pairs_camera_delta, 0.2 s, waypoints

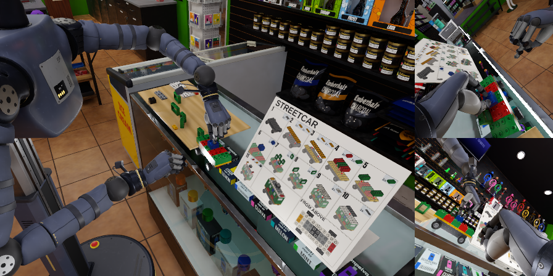R -75 88 917, 77 19 61, 45 -84 -31, 0, tips 21 44 80, 18 47 124, 6 43 74, -10 40 66, -22 39 60. L 22 3 1005, 0 82 57, -43 -52 74, 2, tips 15 -34 125, 16 -57 126, 6 -44 74, -10 -40 66, -21 -39 59. Base. Camera 674, 0 -82 -58

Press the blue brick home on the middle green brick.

R: position x=+0 y=+0 z=+0 rotation rx=+0.0 ry=+0.0 rz=+0.0 thumb thumb_x=+0 thumb_y=+1 thumb_z=+0 index index_x=+0 index_y=+0 index_z=+0 middle middle_x=+0 middle_y=+0 middle_z=+0 ring ring_x=+0 ring_y=+0 ring_z=+0 little little_x=+0 little_y=+0 little_z=+0 | L: position x=+0 y=+7 z=+7 rotation rx=+0.1 ry=+0.1 rz=+0.3 grip=-2 thumb thumb_x=+1 thumb_y=-17 thumb_z=-6 index index_x=+3 index_y=+17 index_z=-7 middle middle_x=+0 middle_y=+0 middle_z=-3 ring ring_x=+0 ring_y=+0 ring_z=-2 little little_x=+0 little_y=+0 little_z=-2 | base forward=+0 left=+0 turn_left=+0.0
